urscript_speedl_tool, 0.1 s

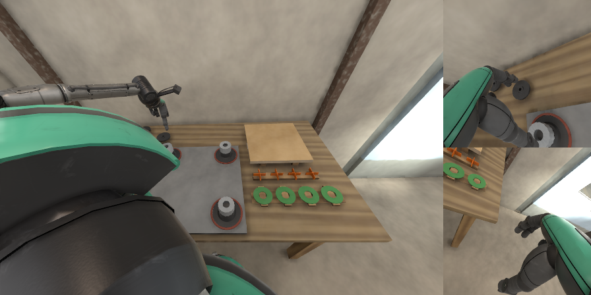R 502 375 -58, -1 100 1, 35 -1 94, 84, tips 15 -3 124, 24 96 125, 6 96 125, -10 40 66, -22 39 59. L -279 385 583, -1 100 0, 30 0 -95, 96, tips 15 13 123, 23 -104 125, 6 -106 125, -10 -40 66, -21 -39 59. Base. Head 45 42. Camera 590, -3 70 71, 100 5 0

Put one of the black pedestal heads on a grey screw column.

speedl(in_tool([0.000, 0.000, 0.000, 0.00, 0.00, 0.00]), a=5) # right
rq_move(30) # right
set_thumb([0.000, 0.000, 0.000]) # right
set_index([0.000, 0.000, 0.000]) # right
set_middle([0.000, 0.000, 0.000]) # right
set_ring([0.000, 0.000, 0.000]) # right
set_little([0.000, 0.000, 0.000]) # right
speedl(in_tool([0.000, 0.000, 0.000, 0.00, 0.00, 0.00]), a=5) # left
rq_move(0) # left
set_thumb([0.000, 0.000, 0.000]) # left
set_index([0.000, 0.000, 0.000]) # left
set_middle([0.000, 0.000, 0.000]) # left
set_ring([0.000, 0.000, 0.000]) # left
set_little([0.000, 0.000, 0.000]) # left
set_base([-0.144, 0.109, -0.21])
set_head([0.00, 0.00])
